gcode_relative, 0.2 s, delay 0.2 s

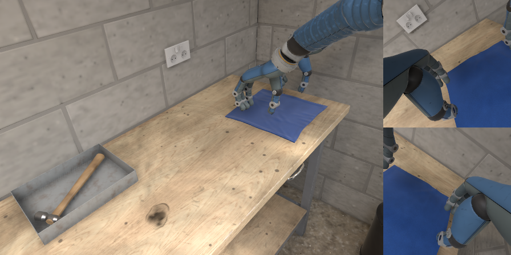R 836 -402 74, 0 3 -100, 100 5 0, 72, tips 27 26 198, 37 124 199, 7 124 200, -22 125 194. L 831 -141 92, 1 0 -100, -100 -6 -1, 72, tips 27 -26 198, 37 -123 199, 7 -124 199, -22 -125 194. Camera 309 711 649, 62 -56 -55, -71 -70 -9

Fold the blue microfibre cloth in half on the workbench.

T1 G91 G1 X-0.5 Y-0.1 Z0.4 A0.0 B0.0 C0.0 S72.1
T2 G91 G1 X-0.9 Y0.6 Z0.0 A0.0 B0.0 C0.0 S72.3
